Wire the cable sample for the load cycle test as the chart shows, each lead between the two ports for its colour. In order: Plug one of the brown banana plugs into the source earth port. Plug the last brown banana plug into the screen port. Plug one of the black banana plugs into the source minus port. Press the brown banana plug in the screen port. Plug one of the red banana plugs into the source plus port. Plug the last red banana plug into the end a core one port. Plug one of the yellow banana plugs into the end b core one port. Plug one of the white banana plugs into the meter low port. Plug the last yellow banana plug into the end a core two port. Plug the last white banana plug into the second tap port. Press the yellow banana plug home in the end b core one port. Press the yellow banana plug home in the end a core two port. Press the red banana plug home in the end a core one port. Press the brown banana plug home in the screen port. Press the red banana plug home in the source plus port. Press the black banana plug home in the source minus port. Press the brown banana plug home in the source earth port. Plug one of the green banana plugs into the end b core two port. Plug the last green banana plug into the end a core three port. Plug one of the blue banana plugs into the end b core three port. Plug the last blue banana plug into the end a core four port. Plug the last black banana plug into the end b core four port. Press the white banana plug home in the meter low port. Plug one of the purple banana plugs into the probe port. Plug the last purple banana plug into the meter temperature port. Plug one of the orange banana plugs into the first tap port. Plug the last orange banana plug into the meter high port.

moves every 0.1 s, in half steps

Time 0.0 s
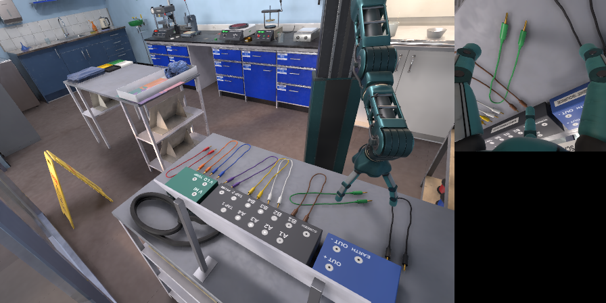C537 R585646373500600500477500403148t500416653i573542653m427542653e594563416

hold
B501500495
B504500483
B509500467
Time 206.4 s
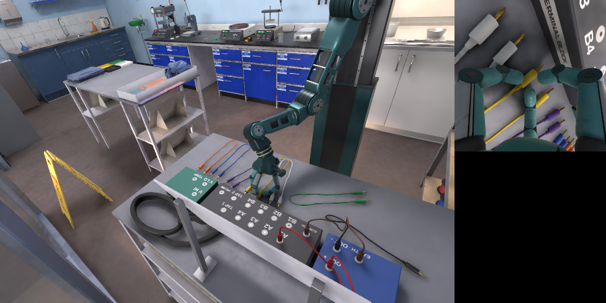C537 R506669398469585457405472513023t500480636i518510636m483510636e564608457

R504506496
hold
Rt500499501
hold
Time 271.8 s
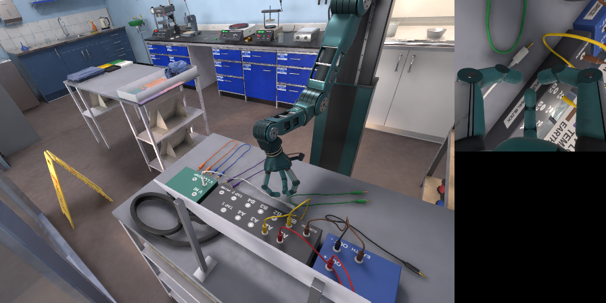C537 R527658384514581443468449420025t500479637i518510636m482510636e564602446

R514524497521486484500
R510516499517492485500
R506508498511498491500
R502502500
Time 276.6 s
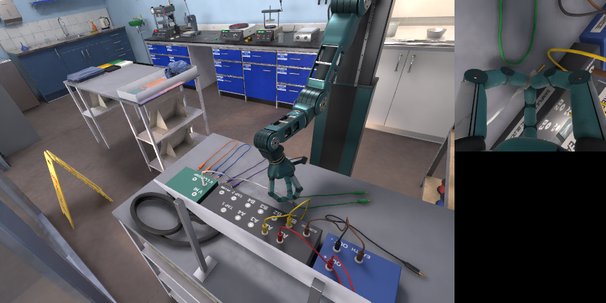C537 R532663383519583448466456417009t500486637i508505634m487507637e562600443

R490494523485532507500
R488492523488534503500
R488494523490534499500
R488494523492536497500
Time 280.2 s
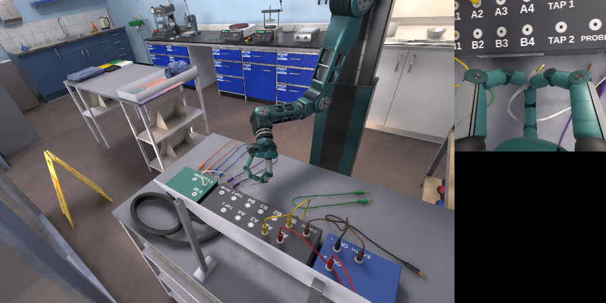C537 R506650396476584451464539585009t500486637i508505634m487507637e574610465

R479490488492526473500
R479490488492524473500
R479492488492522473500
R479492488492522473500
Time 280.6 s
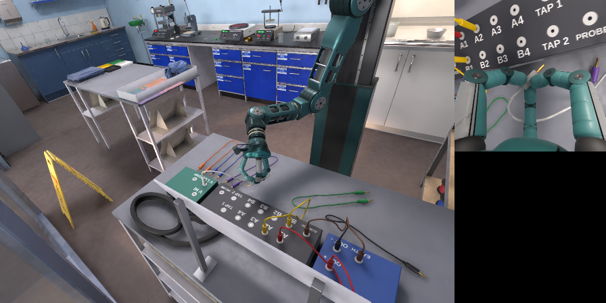C537 R502648393484585449485549586009t500486637i508505634m487507637e570609463

R479492488492524471500
R479494488492524471500
R477494488492522471500
R477494490492520471500
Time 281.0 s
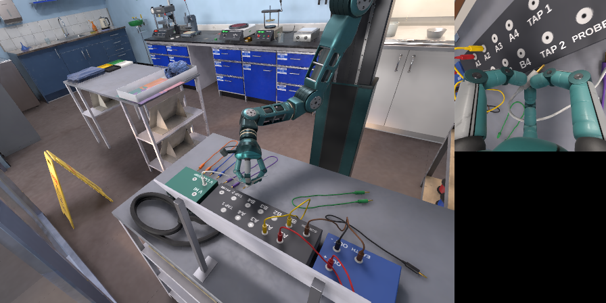C537 R497647391495584446514554583009t500486637i508505634m487507637e564607462

R477494490492520471500
R479496490494522471500
R479498490494522471500
R479498490494520471500
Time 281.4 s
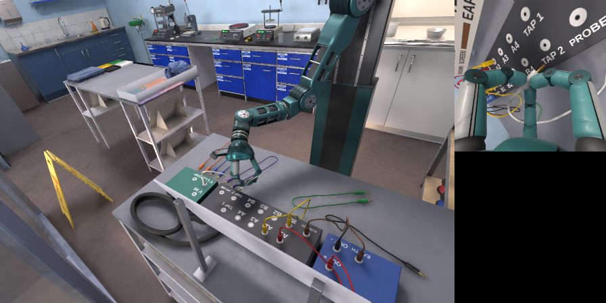C537 R492646388504581442539553576009t500486637i508505634m487507637e559604460

R479498492494520469500
R479500492494520469500
R479502492494520469500
R479504492496520470500
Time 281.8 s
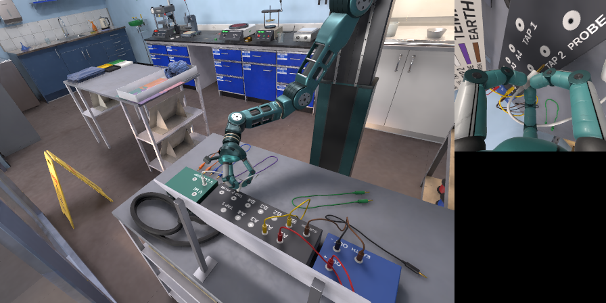C537 R488646386514576437561544566008t500486637i508504634m487507637e553600458

R473510488504512470500
R471514484510502471500
R477510486510500475500
R489506493508500481500t500504498m505497497
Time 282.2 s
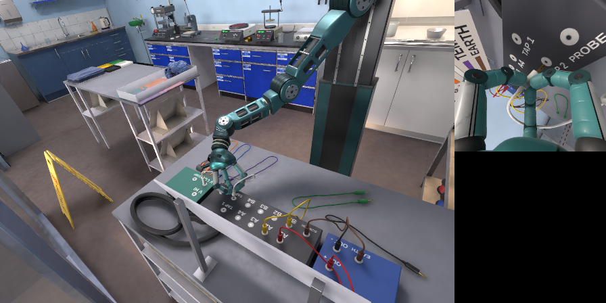C537 R484648384526575440570528566008t500486637i508504634m487507637e539589453

R498502498505500490500t500503498m504498497
hold
hold
hold
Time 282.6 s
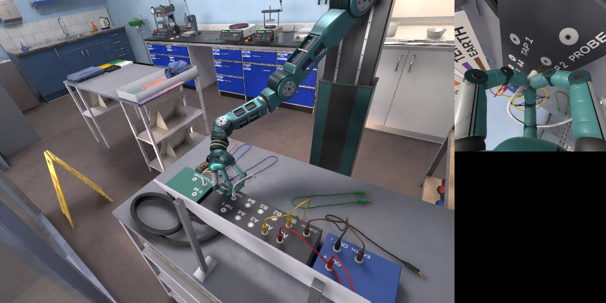C537 R484648384530575441571524566008t500486637i508504634m488507637e536585452

hold
R498504502500496504500
R500506502498492506500
R500506502498492506500
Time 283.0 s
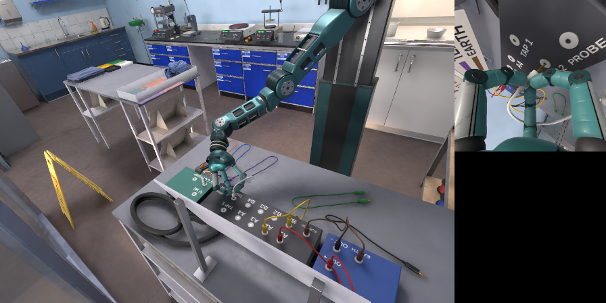C537 R483649384530575441568526568008t500486637i508504634m488507637e535584451

R500504500
R500504500500500500500
R500504502
R498504506504500500500
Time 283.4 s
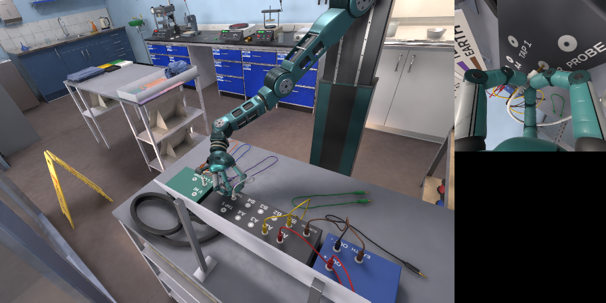C537 R483650384530576442567527569008t500486637i508504634m488507637e534582451

R495502510508500503500
R495502510512502505500i501500501m503498498
R497502510513502507500
R497502508517500509500
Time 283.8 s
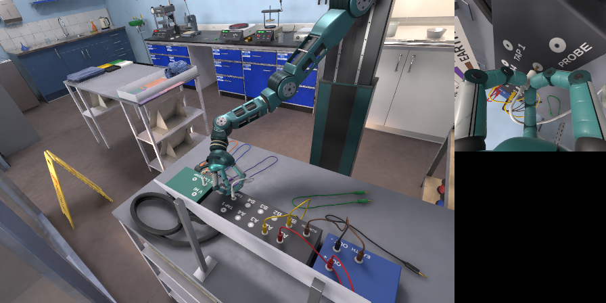C537 R482651387526582448567524571009t500485637i508505635m487507637e537586452

R498500506521502510500
R498500504523504510500
R500500500521504508500
R500500500514502505500
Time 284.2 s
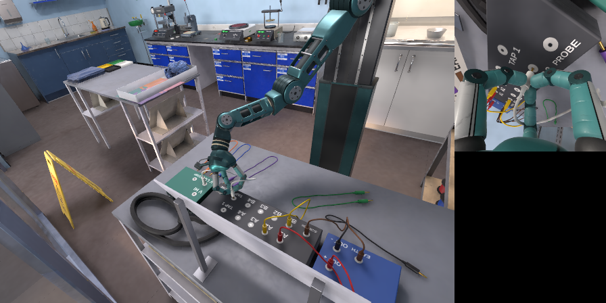C537 R482651387520590461567517572009t500485637i508505635m487507637e541589450

hold
hold
hold
hold
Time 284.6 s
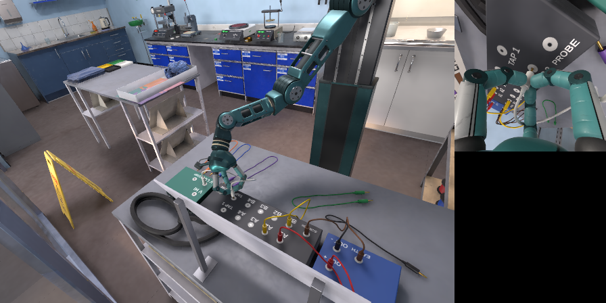C537 R482651388519591462567516572009t500485637i508505635m487507637e541589449

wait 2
Rt500504498i499499499m505497497
Rt500505497i498499498m507496496
Ri497498498
R500504500
R500508500
R500512500t500506496m508496495
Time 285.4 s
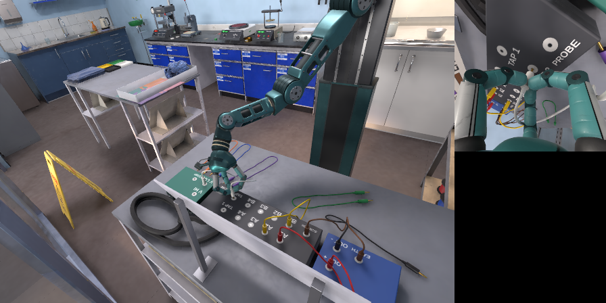C537 R482651388519590462567517572007t500486637i505503633m487507637e541589449

R500514502t500507496i499499499m508495494
R500516502i498499498m509495494
R502516500t500508495i496498497m511494493
R502518500t500509495i495497497m512493492
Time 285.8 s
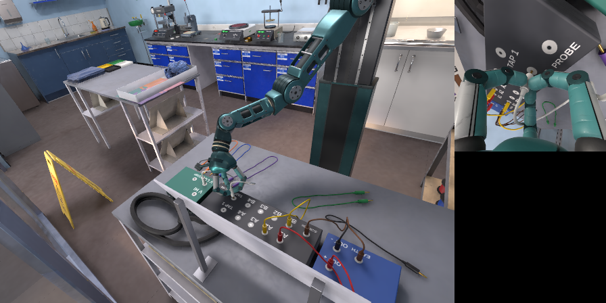C537 R482652387519590461567517572007t500486636i505503632m487507637e541589449

R502520500t500510494i494497497m513492491
hold
hold
hold
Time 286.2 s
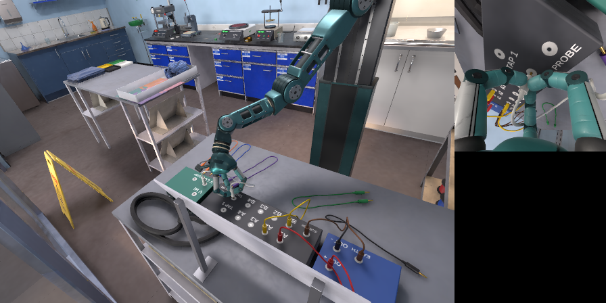C537 R482653387519590461567517572006t500486637i504503631m487508637e540588449

hold
Rt500509494i497498499m512493492
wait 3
Rt500508495i498499500m511494493
hold
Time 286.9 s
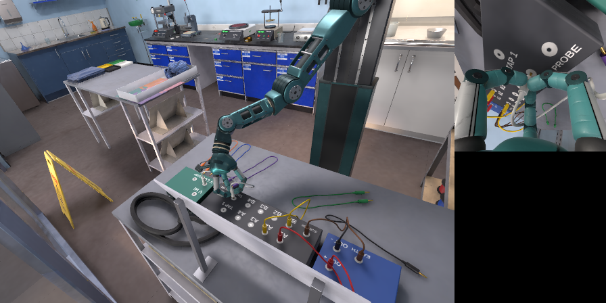C537 R482653387519590462567517572006t500486637i504502631m487508637e540588449

hold
R500504504i499499500
R500500502502500500500t500504496i503501501m506496495
R502496500506496504500t500498499i508505504m500500498
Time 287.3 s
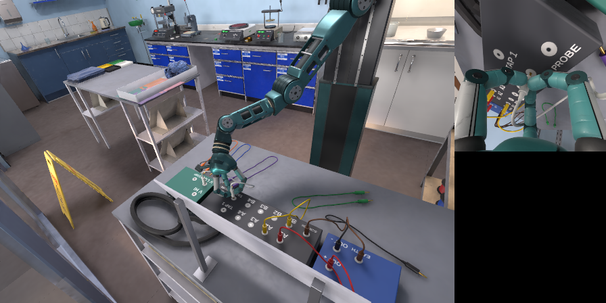C537 R482653387519591463567516573007t500486637i505503632m487507637e541589449

R502492496509492509500t500495499i512507504m497502499
R503486492511488511500
R505484490513486511500t500497500m497502500
R505488490513488511500i502501501
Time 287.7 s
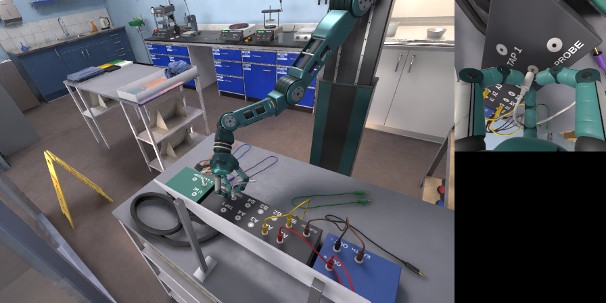C537 R482651386514595473559514580020t500481636i516509636m484509636e542589447

R503490492511490509500
R502494496508494507500m501500500
R500498498
Rt500501500
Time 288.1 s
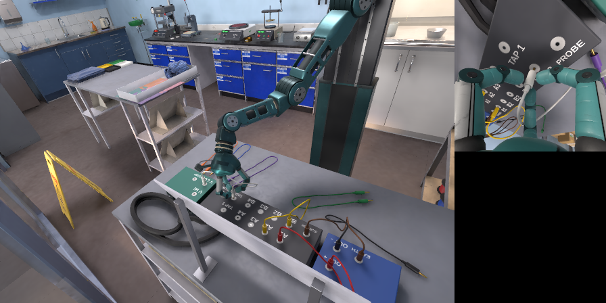C537 R482650386511597477555513582021t500481636i516509637m484509636e543589445

hold
hold
hold
hold
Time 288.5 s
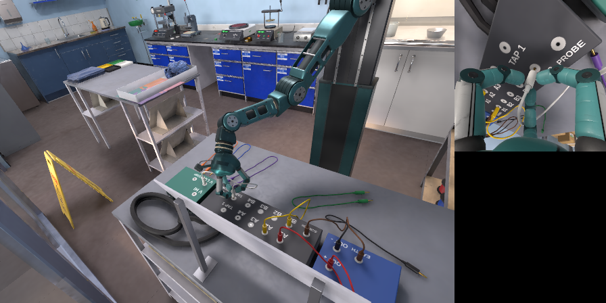C537 R482650386511597477555513582020t500482636i516509637m484509636e543589445

hold
Rt500504500i496498500m504498500
Rt500505500
Ri495497500m504498500
Ri495497500m501500500
